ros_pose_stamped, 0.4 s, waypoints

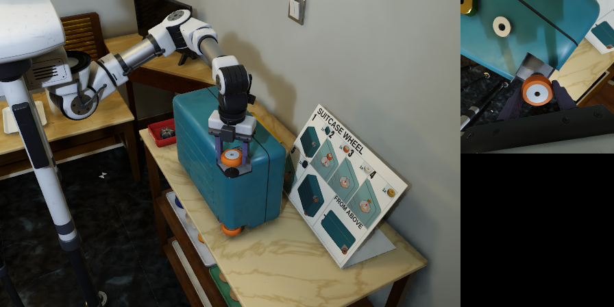R 560 -332 296, 0 0 -100, 71 -71 0, 57. Base. Camera 153 -1120 1006, 36 70 -62, 89 -45 0
pose: {position: {x: 0.5600, y: -0.3319, z: 0.2958}, orientation: {x: 0.924, y: 0.384, z: -0.003, w: 0.001}}
gripper: {position: 0.0568}
base: {forward: 0.0000, left: 0.0000, turn_left: 0.000}

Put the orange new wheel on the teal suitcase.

pose: {position: {x: 0.5601, y: -0.3322, z: 0.2836}, orientation: {x: 0.923, y: 0.384, z: -0.001, w: 0.001}}
gripper: {position: 0.0468}
